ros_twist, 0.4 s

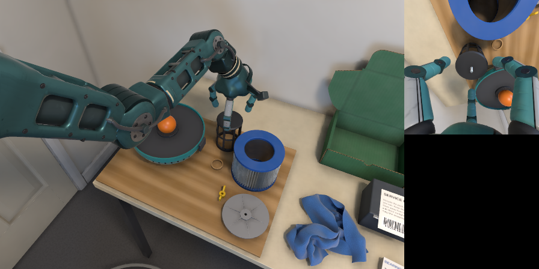R 597 -119 151, 0 0 -100, -67 74 0, 92, tips 0 -54 152, 46 27 152, -47 27 152. Base. Camera 51 -294 747, 57 28 -78, 43 -90 -1

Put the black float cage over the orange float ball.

twist: {linear: {x: -0.002, y: 0.001, z: -0.076}, angular: {x: 0.00, y: 0.00, z: 0.00}}
gripper: {position: 0.092}
thumb: {thumb_x: 0.000, thumb_y: 0.000, thumb_z: 0.000}
index: {index_x: 0.000, index_y: 0.000, index_z: 0.000}
middle: {middle_x: 0.000, middle_y: 0.000, middle_z: 0.000}
cmd_vel: {linear: {x: 0.000, y: 0.000}, angular: {z: 0.000}}
